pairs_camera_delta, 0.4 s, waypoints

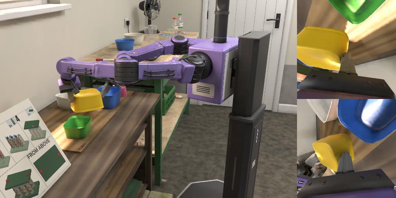R -235 -22 1625, -53 85 4, 72 43 54, 0. L -377 1 1548, -9 69 72, -93 19 -31, 0. Base. Camera 1411, -1 -94 -35

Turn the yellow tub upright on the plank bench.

R: position x=+20 y=-81 z=-10 rotation rx=-3.4 ry=-4.9 rz=+4.5 grip=+1 | L: position x=+28 y=-80 z=-12 rotation rx=+4.6 ry=+5.2 rz=-8.2 | base forward=+0 left=+0 turn_left=+0.0
